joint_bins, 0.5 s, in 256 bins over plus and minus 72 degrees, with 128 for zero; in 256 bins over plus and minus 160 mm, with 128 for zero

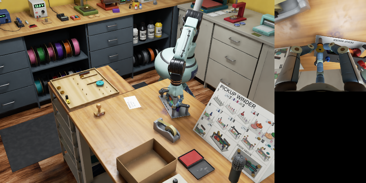R joints 78 48 71 12 58 164, 115 -612 884, 1 -1 -100, -39 92 -1, 20, tips 0 -18 146, 15 9 146, -16 9 146. Torso joints 233. Base. Camera 527 -1807 1824, -40 73 -56, 88 48 1

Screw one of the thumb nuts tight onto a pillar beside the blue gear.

128 128 128 128 128 129 52 128 116 132 139 134 133 116 137 133 128 128 128 128
